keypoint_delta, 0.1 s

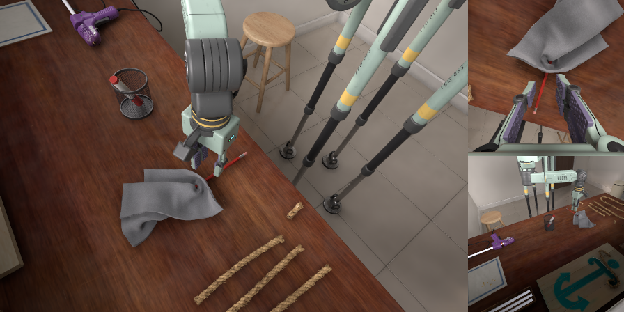R -4 490 294, 0 100 -1, -84 1 55, 35. Camera 1312, 8 84 54, 100 -10 0

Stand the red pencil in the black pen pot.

R503505502495500495504500507
